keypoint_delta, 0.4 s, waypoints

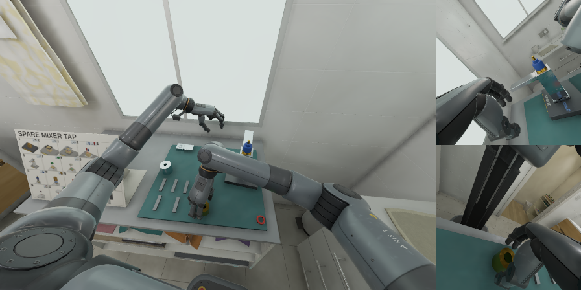R -52 548 251, 0 100 0, -50 -1 -87, 62, tips 17 8 124, 27 86 125, 6 86 124, -13 40 67. L -16 395 552, 34 94 5, -93 35 -12, 47, tips 17 -15 124, 26 -78 125, 6 -78 125, -13 -41 66. Base. Head 15 43. Camera 599, 0 68 74, 100 0 0

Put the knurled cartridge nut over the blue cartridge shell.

R500507500502500504498500497t500500500i500500500m500500500r500499500 L500500500504498500496501499t500500500i500500500m500501500r500500500 B500500500
